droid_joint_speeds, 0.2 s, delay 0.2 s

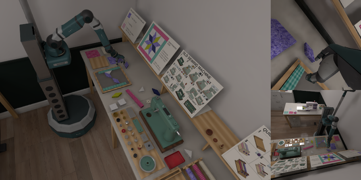R joints 8 50 110 -18 -13, 608 -73 67, 1 -14 -99, 100 3 0, 34, tips 15 13 125, 15 81 126, 6 44 74. Torso joints 687. Base. Camera 97 -1354 1247, 32 58 -75, 91 -42 7

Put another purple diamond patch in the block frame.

[-0.09, 0.32, -0.62, 0.34, 0.22, 0.64, 0.000, 0.000, 0.000, 0.000, 0.000, 0.000, 0.000, 0.000, 0.000, 0.000, 0.000, 0.000, 0.00]
